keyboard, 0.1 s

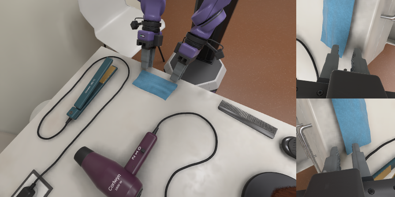R -57 448 376, -20 81 -55, -48 -57 -67, 24. L 52 451 310, -43 80 -42, 43 59 69, 25. Camera 1241, -10 89 44, 99 12 0

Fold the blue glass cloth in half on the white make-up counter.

-
